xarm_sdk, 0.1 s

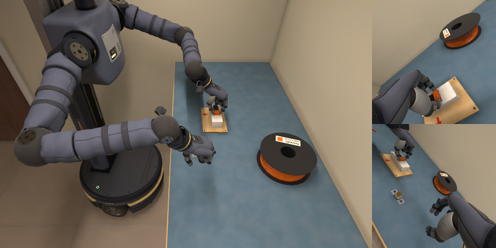R 514 -400 123, 0 0 -100, 87 50 0, 32, tips 15 23 124, 24 71 126, 7 70 126, -10 40 66, -21 39 59. L 571 -78 65, 0 -2 -100, -99 -15 0, 10, tips 16 -30 124, 16 -65 125, 7 -45 63, -10 -43 56, -22 -42 51. Base. Camera 533 -863 729, -9 72 -69, 99 13 1
right.set_servo_cartesian([514.0, -399.8, 122.9, 179.9, 0.1, 119.9])
right.set_gripper_position(286)
right.move_thumb(15.1, 23.4, 124.4)
right.move_index(23.5, 70.8, 125.7)
right.move_middle(6.8, 70.4, 125.5)
right.move_ring(-9.8, 40.0, 66.0)
right.move_little(-21.1, 39.5, 59.4)
left.set_servo_cartesian([570.6, -78.2, 65.4, -179.9, -1.0, -81.5])
left.set_gripper_position(85)
left.move_thumb(16.3, -30.3, 123.5)
left.move_index(15.5, -65.0, 125.2)
left.move_middle(6.7, -44.8, 63.3)
left.move_ring(-10.0, -43.1, 55.9)
left.move_little(-21.8, -41.6, 51.3)
base.move(0.0, 0.0, 0.0)

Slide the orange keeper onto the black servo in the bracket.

right.set_servo_cartesian([514.0, -399.5, 123.1, 179.9, 0.1, 119.9])
right.move_thumb(15.3, 22.8, 124.4)
right.move_index(23.3, 71.2, 125.7)
right.move_middle(6.8, 70.6, 125.6)
right.move_ring(-9.9, 40.0, 65.8)
right.move_little(-20.9, 39.5, 59.5)
left.set_servo_cartesian([570.4, -77.1, 64.9, -180.0, -0.9, -81.5])
left.set_gripper_position(240)
left.move_thumb(14.3, -16.8, 124.5)
left.move_index(14.5, -76.6, 125.2)
left.move_middle(6.7, -42.7, 70.6)
left.move_ring(-10.0, -41.5, 61.1)
left.move_little(-21.3, -39.9, 56.0)
